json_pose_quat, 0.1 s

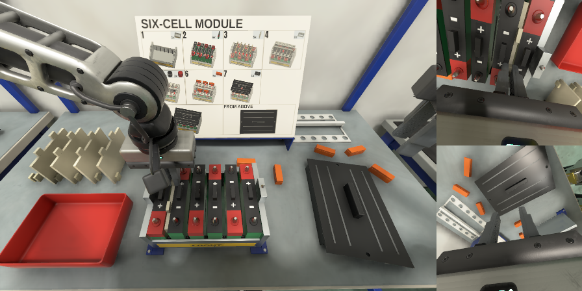R 320 -320 216, 0 0 -100, -90 44 0, 36. L 307 96 108, 0 0 -100, -1 100 0, 5. Base. Head 0 49. Camera 118 0 431, 66 0 -75, 0 -100 0
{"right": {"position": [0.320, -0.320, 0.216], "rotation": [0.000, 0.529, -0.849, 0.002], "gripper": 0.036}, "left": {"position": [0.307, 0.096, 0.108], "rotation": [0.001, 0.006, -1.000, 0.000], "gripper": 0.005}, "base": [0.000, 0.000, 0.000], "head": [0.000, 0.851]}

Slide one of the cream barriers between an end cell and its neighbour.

{"right": {"position": [0.320, -0.320, 0.217]}, "left": {"position": [0.307, 0.097, 0.107], "rotation": [0.002, 0.006, -1.000, 0.001], "gripper": 0.018}}
